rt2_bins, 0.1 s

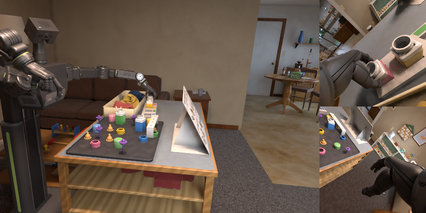R 383 -472 333, 0 0 -100, 96 29 0, 56, tips 13 5 105, 20 74 105, 5 74 105, -9 34 55, -18 33 50. L 581 602 79, 1 -1 -100, -100 -8 -1, 45, tips 12 -9 104, 19 -67 105, 5 -67 105, -8 -35 47, -18 -35 42. Base. Camera 839 -1155 521, -10 96 -27, 99 11 4

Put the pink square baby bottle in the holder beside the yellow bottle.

0 128 128 128 128 128 128 77 128 128 128 128 128 128 128 128 128 128 128 128 128 128 128 128 128 128 128 128 128 107 128 130 128 128 127 128 128 127 128 128 128 128 128 128 128 128 128 128
